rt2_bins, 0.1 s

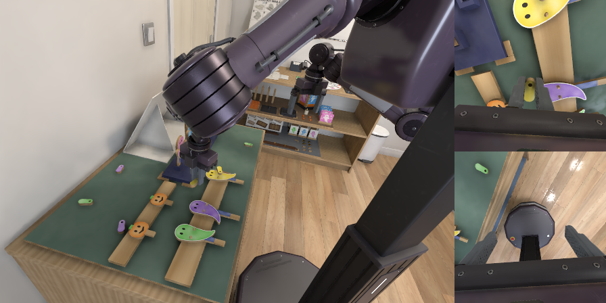R 374 -36 1039, 0 0 -100, 0 -100 0, 110. L 243 409 878, 0 0 -100, -79 -61 0, 15. Base. Camera -296 553 1383, 75 -33 -57, -33 -94 11

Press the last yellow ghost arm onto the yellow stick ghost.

0 128 128 128 128 128 128 0 136 113 126 129 128 122 255 128 128 128
